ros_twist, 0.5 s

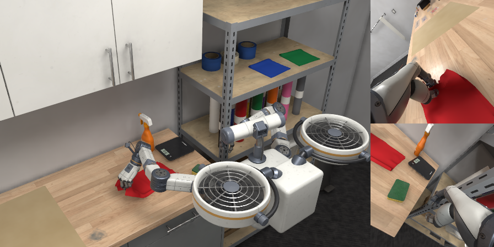R 317 -70 1061, 0 0 -100, 100 5 0, 22, tips 15 28 124, 24 66 125, 6 66 126, -10 40 66, -22 39 59. L 461 453 966, 1 2 -100, 17 -99 -2, 0, tips 15 -30 124, 22 -45 124, 6 -45 125, -10 -43 56, -22 -42 51. Camera -921 1076 2326, 68 -48 -55, -58 -81 0

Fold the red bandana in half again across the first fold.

right_twist: {linear: {x: 0.000, y: 0.000, z: 0.000}, angular: {x: 0.00, y: 0.00, z: 0.00}}
right_gripper: {position: 0.022}
right_thumb: {thumb_x: 0.000, thumb_y: 0.000, thumb_z: 0.000}
right_index: {index_x: 0.000, index_y: 0.000, index_z: 0.000}
right_middle: {middle_x: 0.000, middle_y: 0.000, middle_z: 0.000}
right_ring: {ring_x: 0.000, ring_y: 0.000, ring_z: 0.000}
right_little: {little_x: 0.000, little_y: 0.000, little_z: 0.000}
left_twist: {linear: {x: 0.010, y: -0.054, z: 0.069}, angular: {x: 0.00, y: 0.00, z: 0.00}}
left_gripper: {position: 0.000}
left_thumb: {thumb_x: 0.000, thumb_y: 0.000, thumb_z: 0.000}
left_index: {index_x: 0.000, index_y: 0.000, index_z: 0.000}
left_middle: {middle_x: 0.000, middle_y: 0.000, middle_z: 0.000}
left_ring: {ring_x: 0.000, ring_y: 0.000, ring_z: 0.000}
left_little: {little_x: 0.000, little_y: 0.000, little_z: 0.000}
